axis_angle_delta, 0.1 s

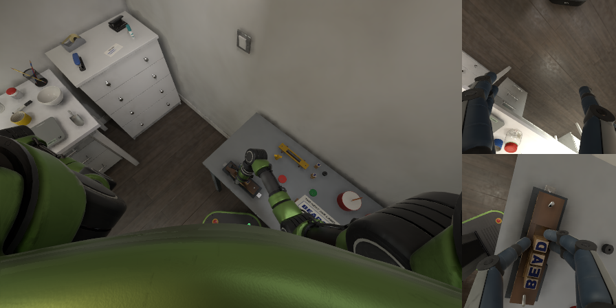R 380 -13 67, 23 20 -95, 94 -31 16, 24, tips 0 -22 146, 12 16 146, -12 23 147. L 251 741 262, 0 0 -100, -100 0 0, 126, tips 0 75 145, 12 -74 147, -12 -74 147. Base. Camera 91 7 1029, 39 3 -92, 8 -100 0

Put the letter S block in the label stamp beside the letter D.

right position: 0.0 0.0 0.0; gripper: 2.8; thumb: 0.0 -0.2 0.0; index: 0.0 0.6 0.1; middle: 0.0 -0.1 -0.1
left position: 0.0 0.0 0.0; rotation: 0.73 -0.69 0.01 0.1
base: 0.0 0.0 0.0
